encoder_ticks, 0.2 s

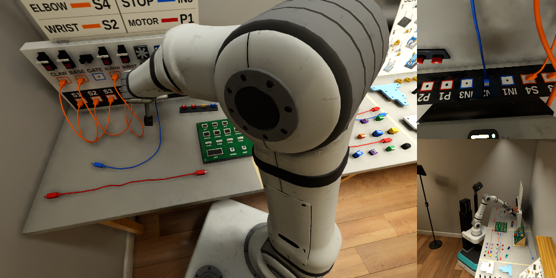R joints -68 19 107 -58 29 83, 373 535 65, 59 36 -72, -52 85 0, 11. Torso joints 278. Base. Head 21 56. Camera -10 175 498, 52 20 -83, 36 -93 0
1271,2269,3261,1385,2381,2990,11,278,0,0,2048,2286,2684

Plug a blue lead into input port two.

1276,2277,3248,1387,2378,2982,0,278,0,0,2048,2285,2684
